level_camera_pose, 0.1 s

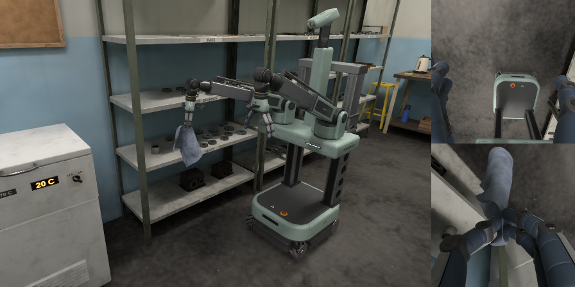R -153 553 1597, -12 99 -6, 8 -5 -100, 0, tips 0 -10 146, 12 6 147, -12 6 147. L 199 439 1220, 0 100 0, -64 0 77, 126, tips 0 75 145, 12 -74 147, -12 -74 147. Camera 1442, 1 38 92, 100 -2 0
R462638649488599494508495400000t500500500i500500500m500500500 L550610555500600500436500577126t500500500i500500500m500500500

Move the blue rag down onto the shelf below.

Rt500519491i500487494m500486493 L550609555
